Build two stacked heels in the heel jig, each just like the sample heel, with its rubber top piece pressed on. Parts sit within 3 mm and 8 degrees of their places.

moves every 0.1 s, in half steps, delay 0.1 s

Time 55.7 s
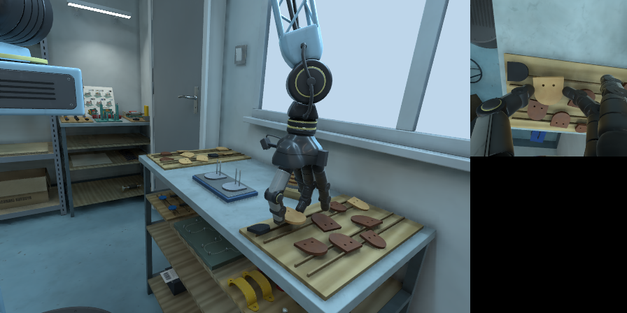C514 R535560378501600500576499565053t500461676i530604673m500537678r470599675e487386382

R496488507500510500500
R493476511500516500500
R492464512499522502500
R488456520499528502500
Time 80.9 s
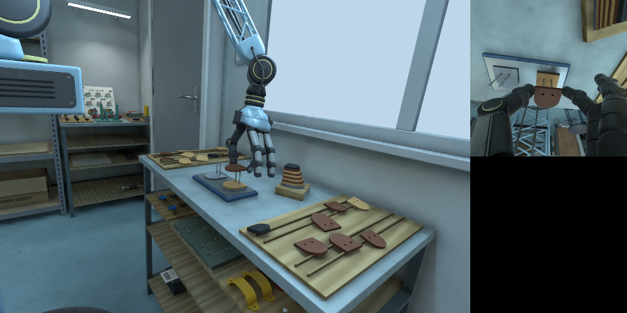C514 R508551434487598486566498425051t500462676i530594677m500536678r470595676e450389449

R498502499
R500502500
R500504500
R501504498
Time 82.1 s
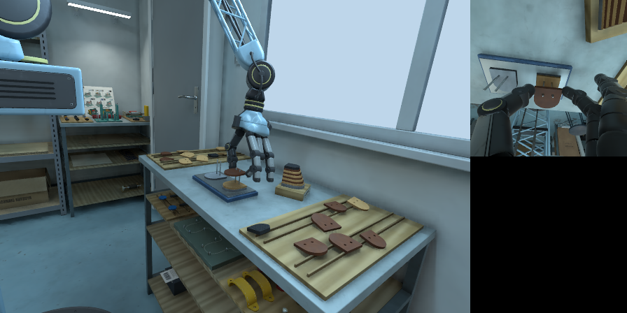C514 R508554434487598487566498425051t500462676i530594677m500536678r470595676e451391450

hold
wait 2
R500502500
R500506500
R501508498
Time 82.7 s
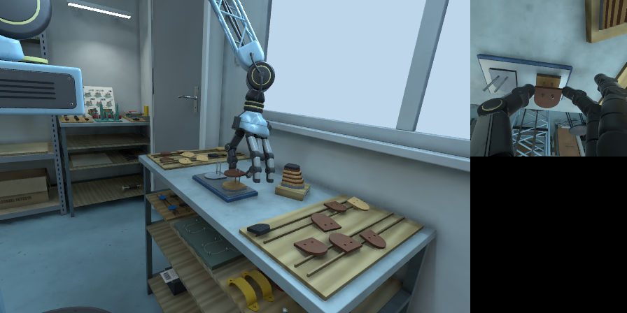C514 R508555434487598487566498425051t500462676i530594677m500536678r470595676e452392450

R502508499
R502508499
R502510501
R500512500
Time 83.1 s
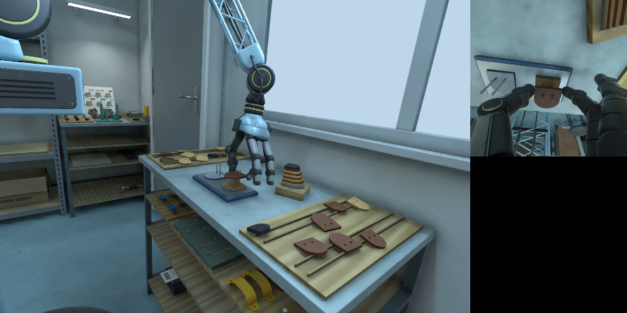C514 R508557434487598487566498425051t500462676i530594677m500536678r470595676e453393451

R500512500
R499512502
R499510502
R498510501
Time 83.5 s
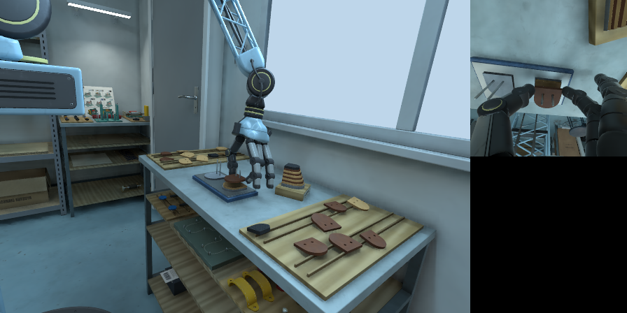C514 R508560434487598487566498425051t500462676i530594677m500536678r470595676e454395451

R498510499
R500510500
R502510501
R501508498
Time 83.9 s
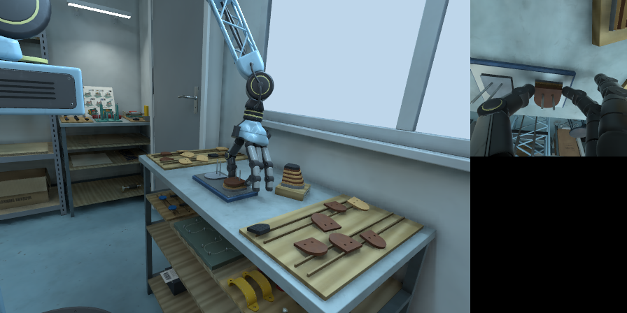C514 R508562434487598487566498425051t500462676i530594677m500536678r470595676e455396452

R501504498
R500502500
R500504500
hold
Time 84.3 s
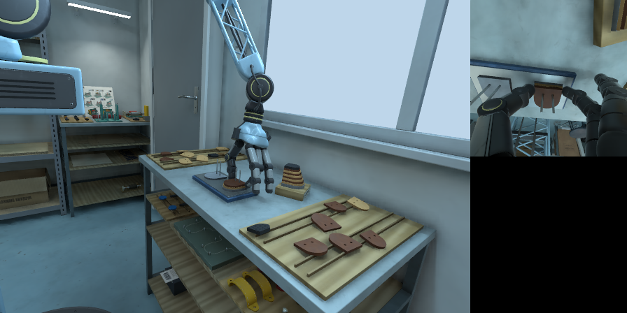C514 R508563434487598487566498425051t500462676i530594677m500536678r470595676e456397452

R500500500
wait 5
Rm500490498
Rt500503499m500495499
Rt500499500m500500501
Rm500501500
Rt500499500
Rt500499500m500501499
Rt500498500m500502500
Rt500494500i500506497m500505500r500505497
Rt500495500i500516491r500516491
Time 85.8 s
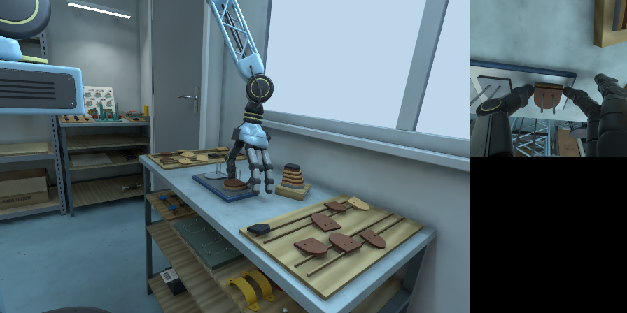C514 R508563434487598487566498425056t500460676i530594677m500538678r470595676e456397452

Ri500520489m500503500r500517491
Rt500499500i500520488r500521487
Ri500515489r500515489
Ri500510492r500510492
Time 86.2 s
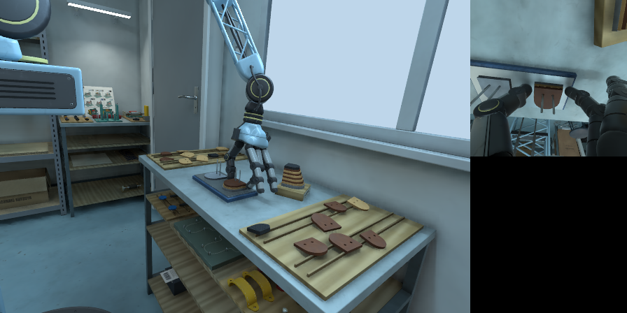C514 R508563434487598487566498425064t500455676i530614666m500542678r470614666e456398452

Rr500504496
Ri500503497r500505496
Rt500501500i500501499m500499500
R498492499t500502500m500496500r500503497
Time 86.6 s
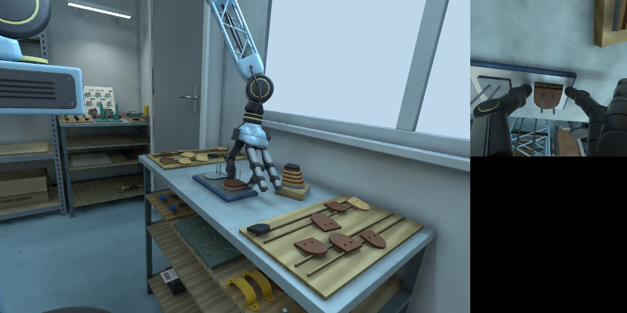C514 R508563434487598487566498425064t500455676i530624658m500542678r470621660e456398452

R498482499t500501500m500500501
R501464498i500504497m500500501
R501448498m500501500
R496442505500494500500i500502498
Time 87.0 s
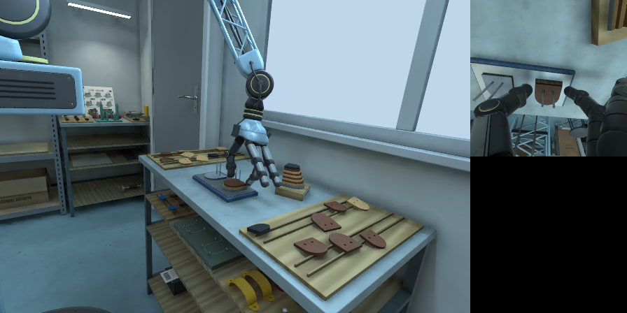C514 R508559434487598487566498425062t500456676i530623659m500541679r470624657e454394451

R494446513500486500500
R492462523499478502500
R487480532499472502500
R484488537500468500500
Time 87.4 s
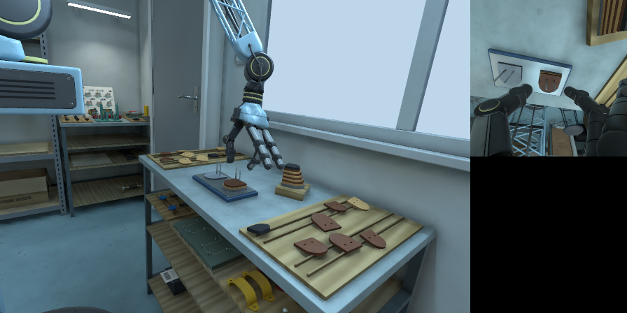C514 R507548436489598486573499432062t500456676i530625657m500541678r470624657e447387448

R481490538500466500500
R482492536502466501500
R484494537502466499500
R484494535502466499500
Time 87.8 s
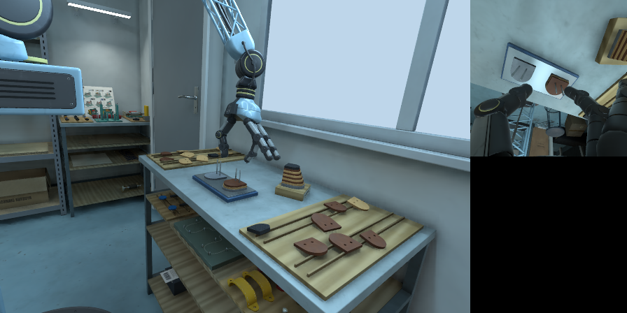C514 R503546444492598484588499452062t500456676i530625657m500541678r470624657e441384449

R482494534500466500500
R484496535500466500500
R484496535502466501500
R482494534502468501500
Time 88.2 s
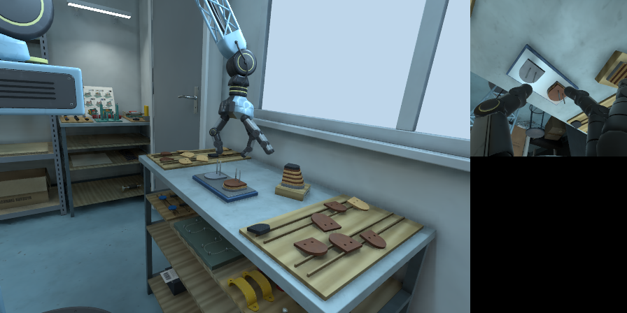C514 R499545452497599483597499477062t500456676i530625657m500541678r470624657e437382450

R482494534502468499500
R483496539502466499500
R486496542502466501500
R487496546501466502500
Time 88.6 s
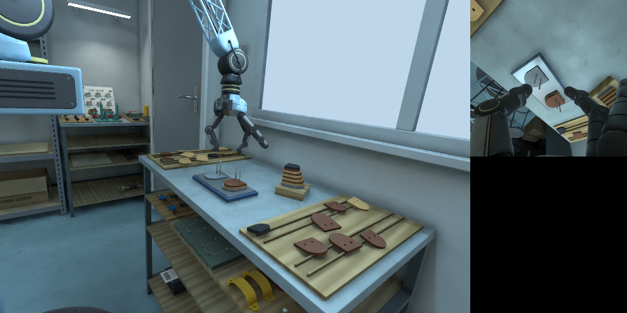C514 R496544460502599485600499503062t500456676i530625657m500541678r470624657e433380449

R489498549500466500500
R487500546500466500500
R488500544502466501500e490502508
R490498545502468501500
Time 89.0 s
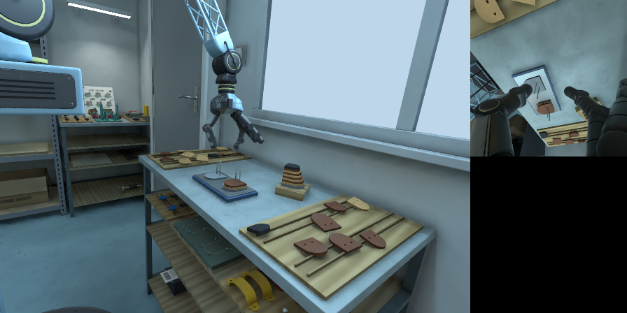C514 R493543471505599486596499529062t500456676i530625657m500541678r470624657e431380451

R487498548502468501500
R486502550501466502500
R489502549502466501500
R489502547502466501500
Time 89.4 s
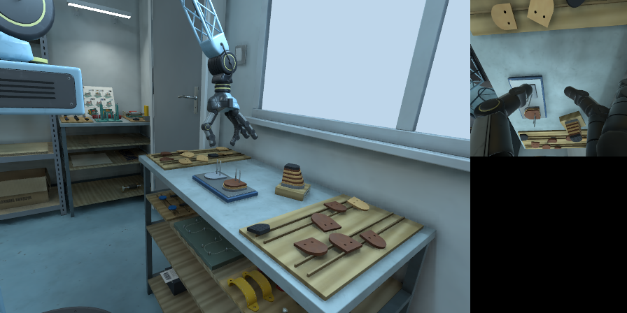C514 R490543481507599488585500552062t500456676i530625657m500541678r470624657e430381452

R489502547502466501500
R492500545502466501500
R492500545501466502500
R491500547502468501500
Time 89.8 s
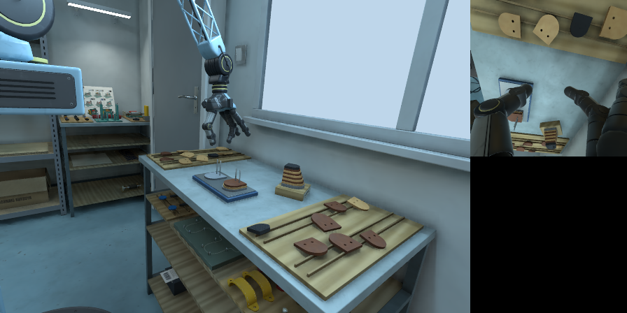C514 R488544492510599491568500573062t500456676i530625657m500541678r470624657e430382453

R489502547502468501500
R489502549502466501500
R491504547501466502500
R492506550501466502500
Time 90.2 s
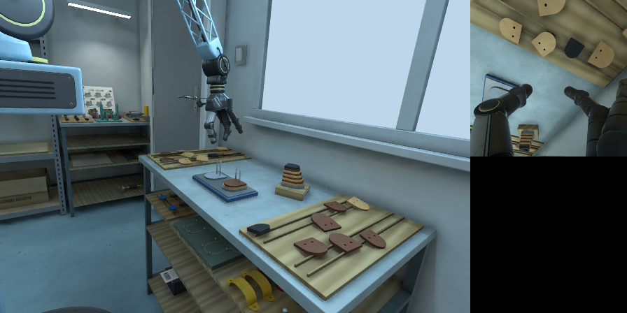C514 R486544502511599494548500588062t500456676i530625657m500541678r470624657e431384454

R492508552502466501500
R493504554502466501500
R496502551501468502500
R499502549499468502500
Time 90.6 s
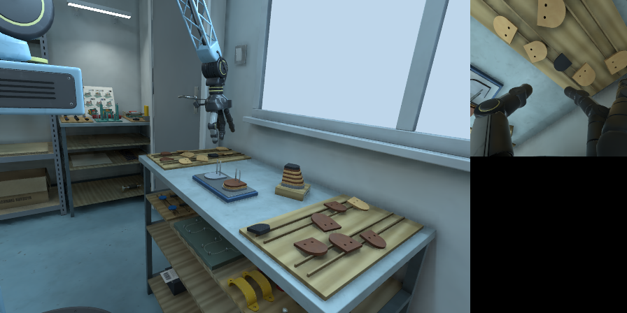C514 R484545514511599498523500597062t500456676i530625657m500541678r470624657e434387456

R498502551500466500500
R500500554502466501500
R498500551501466502500
R498500551501466502500
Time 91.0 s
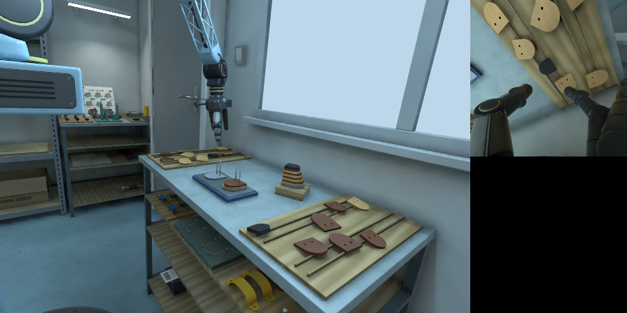C514 R484546525510600500497500600062t500456676i530625657m500541678r470624657e437391458

R496500551502466501500
R498506551502468501500
R501508556501470502500
R505510566499472502500
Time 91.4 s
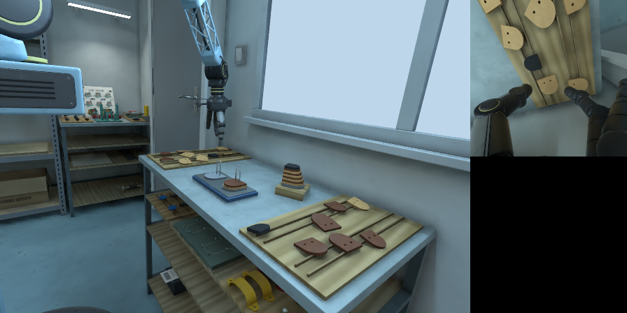C514 R483546537508600502472500596062t500456676i530625657m500541678r470624657e442397460

R506510574500476500500
R510516575502482501500
R512526568502488501500
R512540547502494501500
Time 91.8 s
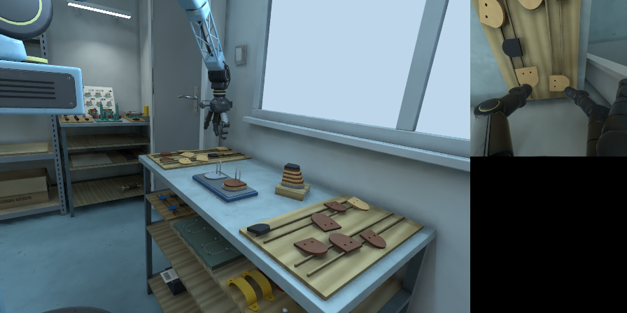C514 R485549552507600503454500589062t500456676i530625657m500541678r470624657e446408466

R504550530502496501500
R498548516
R496536505501500498500i500505495
R498516499i500503497
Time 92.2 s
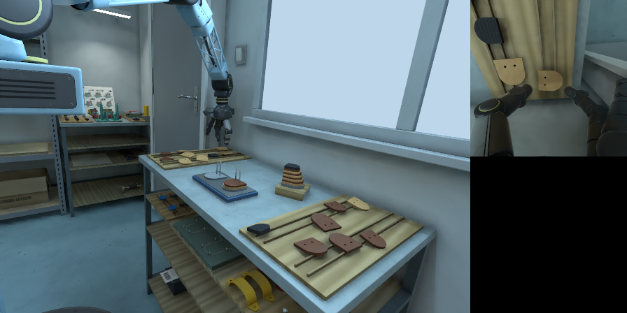C514 R487558560505600504451499587062t500456676i530623658m500541678r470624657e449420471

hold
hold
hold
R498508499500502500500
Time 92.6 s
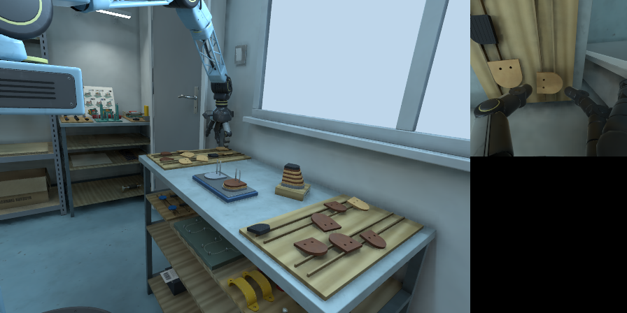C514 R487560560506600504452499588062t500456676i530626656m500541678r470624657e448421472

R498514499
R498516501498504501500
R498514501i500500501
R498514499499504502500i500499501
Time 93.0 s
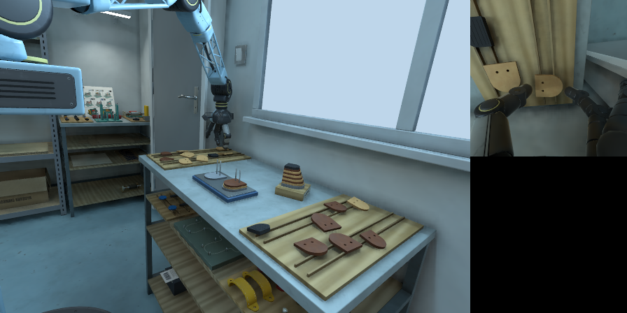C514 R486563560505600503454500589062t500456676i530626655m500541678r470624657e448424472

R499512498499506502500
hold
Ri500502498
Ri500504496
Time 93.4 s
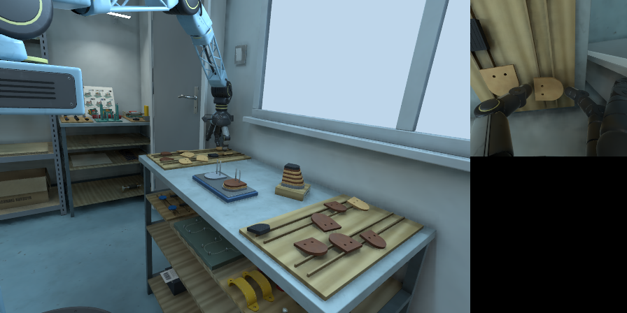C514 R486565560504600502457500590062t500456676i530622660m500541678r470624657e449426473

R500500500
hold
R501500502
R503500503502500501500
R504506501
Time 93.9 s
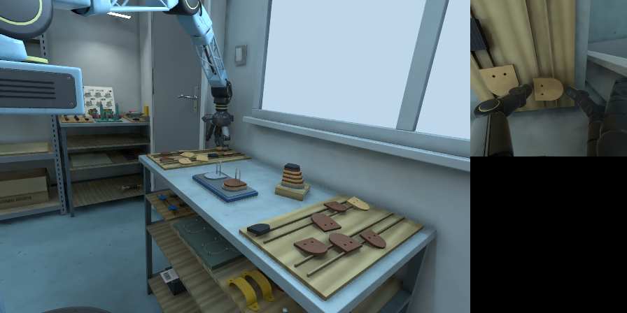C514 R486565560504600502456500590062t500456676i530622659m500541678r470624657e449426473

R504510501
R502510501
R500500500
hold
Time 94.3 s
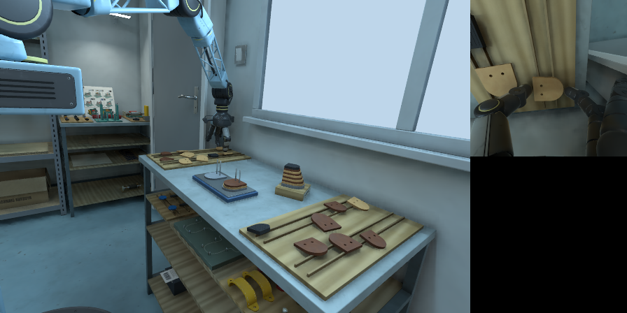C514 R487567561504600503457499590062t500456676i530622659m500541678r470624657e449427473

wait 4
Ri500503498
Rt500504500m500496500
Rt500505500m500495500
Rm500495500
